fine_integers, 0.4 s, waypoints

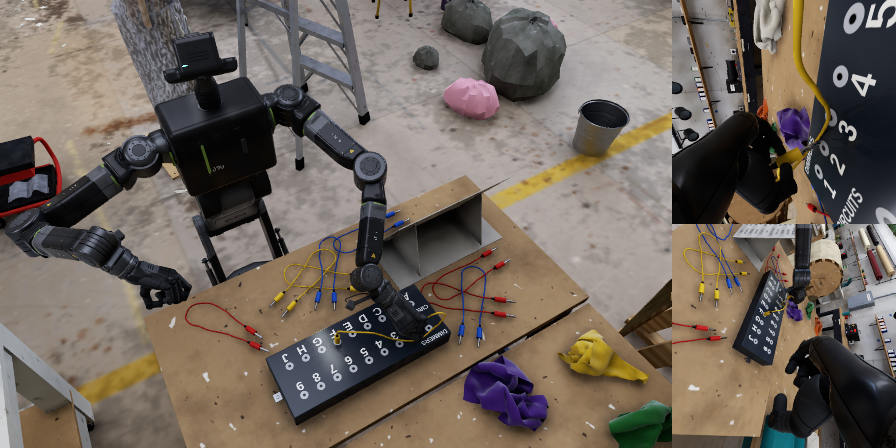R 436 -300 334, 41 -11 -91, 26 97 0, 17, tips 17 25 106, 17 69 107, 6 43 74, -10 40 66, -21 39 60. L 686 278 114, 17 72 -67, -97 25 2, 3, tips 18 -33 107, 18 -58 109, 6 -45 63, -10 -43 55, -22 -42 50. Base. Camera 1170 -218 1365, -57 29 -77, 48 88 -3
43565,-30005,33431,3545,26841,-719,1664,1677,2468,10640,1698,6921,10748,623,4344,7431,-978,4035,6594,-2094,3901,5958,68569,27789,11441,-14648,19166,6710,337,1800,-3322,10653,1819,-5773,10893,643,-4546,6278,-1024,-4315,5515,-2212,-4207,5042,0,0,0

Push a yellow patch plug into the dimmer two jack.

43566,-29994,33432,3543,26836,-719,1683,1675,2464,10640,1660,6937,10751,623,4347,7444,-985,4075,6556,-2155,3909,5903,68654,28427,11796,-13447,17855,7881,0,1919,-4140,10239,2014,-4762,10366,645,-4495,6210,-1071,-4289,5527,-2159,-4171,5104,-2,-1,0
